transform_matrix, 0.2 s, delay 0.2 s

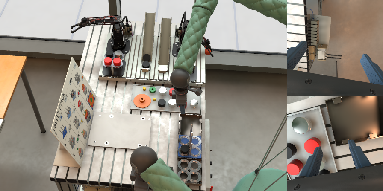R 623 -88 51, -14 -1 -99, -11 99 1, 54. L 698 482 276, 0 0 -100, 0 100 0, 110. Base. Camera 566 1105 1601, 13 -61 -78, -98 -20 0
right matrix: -0.984 -0.106 -0.140 0.623 -0.105 0.994 -0.010 -0.088 0.141 0.005 -0.990 0.051; gripper: 0.054
left matrix: -1.000 0.000 -0.002 0.698 0.000 1.000 0.000 0.482 0.002 0.000 -1.000 0.276; gripper: 0.110
base: 0.000 0.000 0.000

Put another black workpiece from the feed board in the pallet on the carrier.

right matrix: -0.984 -0.105 -0.142 0.634 -0.104 0.994 -0.016 -0.189 0.143 -0.001 -0.990 0.048
left matrix: -1.000 0.000 -0.002 0.697 0.000 1.000 0.000 0.482 0.002 0.000 -1.000 0.277
